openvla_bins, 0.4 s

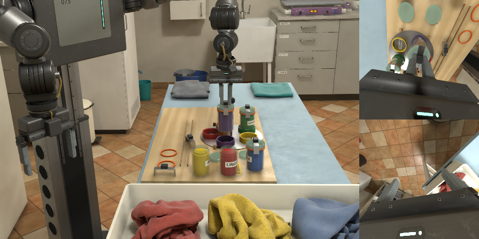R -309 99 1039, 3 93 36, 68 -29 68, 110. L 161 -65 1514, 3 93 36, -100 1 7, 15. Base. Camera 1522, -4 -93 -36

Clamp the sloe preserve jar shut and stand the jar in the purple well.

128 128 128 128 128 128 255 129 142 133 128 128 128 15 128 128 128
